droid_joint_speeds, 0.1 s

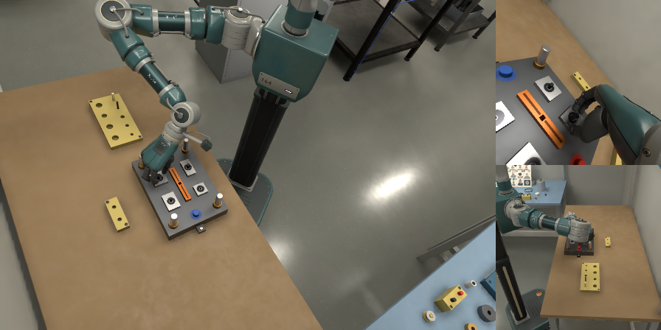R joints 91 61 -117 131 32 -76 101, 459 -198 64, 3 -4 -100, 96 -28 4, 26, tips 15 24 124, 24 65 126, 6 66 125, -10 41 63, -21 39 57. Torso joints 733. Base. Camera 934 80 980, -58 -4 -81, -37 91 21

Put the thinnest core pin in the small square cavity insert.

[0.08, 0.06, 0.06, 0.05, 0.11, -0.04, -0.08, 0.76, 0.000, 0.000, 0.000, 0.000, 0.000, 0.000, 0.000, 0.000, 0.000, 0.006, -0.002, 0.011, 0.000, 0.000, 0.000, 0.000, 0.000, 0.000, 0.00]
